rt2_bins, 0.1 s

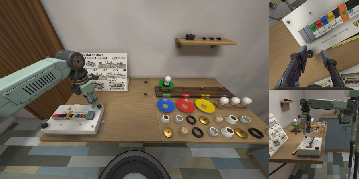R 565 242 127, 0 0 -100, 52 86 0, 39. Base. Head 0 42. Camera 240 0 517, 74 0 -67, 0 -100 0

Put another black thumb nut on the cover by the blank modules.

0 135 114 128 128 128 141 172 128 128 128 128 128
